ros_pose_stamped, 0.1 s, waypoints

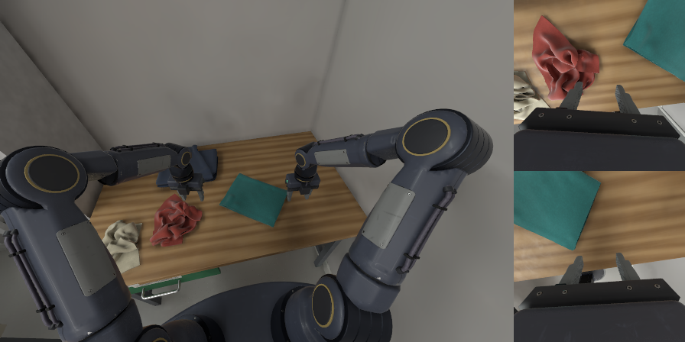R 440 -264 970, 0 0 -100, -8 -100 0, 60. L 522 136 971, 0 1 -100, -26 -97 -1, 59. Base. Head -12 48. Camera 52 -18 1602, 65 -14 -75, -21 -98 0
right_pose: {position: {x: 0.4396, y: -0.2644, z: 0.9698}, orientation: {x: -0.999, y: 0.042, z: 0.000, w: 0.001}}
right_gripper: {position: 0.0595}
left_pose: {position: {x: 0.5220, y: 0.1362, z: 0.9711}, orientation: {x: -0.992, y: 0.130, z: 0.001, w: 0.003}}
left_gripper: {position: 0.0594}
base: {forward: 0.0000, left: 0.0000, turn_left: 0.000}
head: {pan: -0.210, tilt: 0.838}

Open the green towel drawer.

right_pose: {position: {x: 0.4383, y: -0.2644, z: 0.9704}, orientation: {x: -0.999, y: 0.048, z: -0.002, w: 0.000}}
left_pose: {position: {x: 0.5211, y: 0.1360, z: 0.9709}, orientation: {x: -0.992, y: 0.130, z: 0.001, w: 0.003}}
base: {forward: -0.0287, left: 0.0042, turn_left: 0.089}
head: {pan: -0.211, tilt: 0.840}
